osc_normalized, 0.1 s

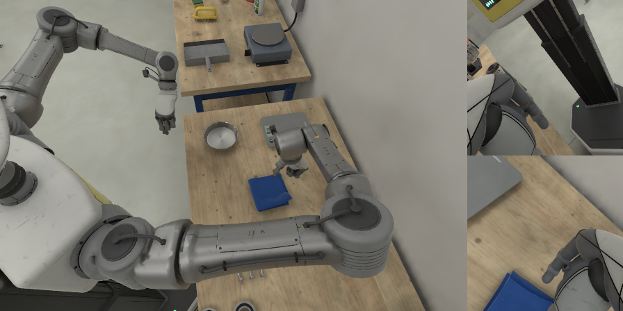R 571 -338 1007, -28 23 -93, 72 -59 -36, 27, tips 14 21 134, 17 81 135, 7 47 81, -11 43 71. L 472 120 1049, -3 -2 -100, 86 50 -4, 25, tips 14 -22 134, 17 -79 136, 7 -47 80, -11 -43 71. Camera 140 -428 1807, 42 30 -86, 58 -82 0

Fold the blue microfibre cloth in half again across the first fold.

[-0.112, -0.035, 0.072, 0.000, 0.000, 0.000, 0.47, 0.000, 0.000, 0.000, 0.000, 0.000, 0.000, 0.000, 0.000, 0.000, 0.000, 0.000, 0.000, 0.000, 0.000, 0.000, 0.000, 0.000, 0.000, 0.51, 0.000, 0.000, 0.000, 0.000, 0.000, 0.000, 0.000, 0.000, 0.000, 0.000, 0.000, 0.000]
